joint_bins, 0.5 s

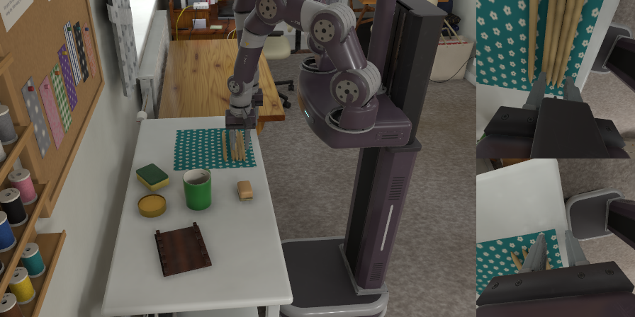R joints 6 24 43 117 -1 -4 -93, 294 -212 32, -1 0 -100, -100 3 1, 34. L joints -38 30 38 95 0 16 -53, 342 -30 48, 1 -1 -100, -100 1 -1, 34. Torso joints 730. Base. Camera 434 1219 833, -6 -83 -56, -100 7 -1

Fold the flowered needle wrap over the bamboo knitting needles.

128 128 128 128 129 128 127 94 138 106 152 166 130 88 116 93 128 128 128 128
